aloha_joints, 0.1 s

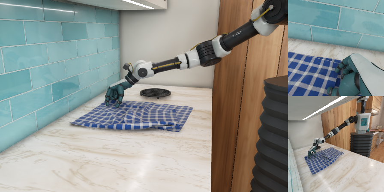R joints 3 59 60 59 -34 43, 413 -713 20, 38 24 -89, 52 -86 -1, 25, tips 15 20 125, 14 77 126, 6 43 74, -10 40 66, -21 39 59. Torso joints 459. Camera 825 321 376, -47 -84 -27, -87 49 0
[0.054, 1.029, 1.045, 1.030, -0.589, 0.755, 0.26, 0.015, 0.020, 0.125, 0.014, 0.077, 0.126, 0.006, 0.043, 0.074, -0.010, 0.040, 0.066, -0.021, 0.039, 0.059, 0.459]

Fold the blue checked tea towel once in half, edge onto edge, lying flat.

[0.080, 1.033, 1.022, 1.073, -0.604, 0.691, 0.36, 0.015, 0.013, 0.125, 0.014, 0.081, 0.126, 0.006, 0.043, 0.074, -0.010, 0.040, 0.065, -0.021, 0.039, 0.059, 0.459]
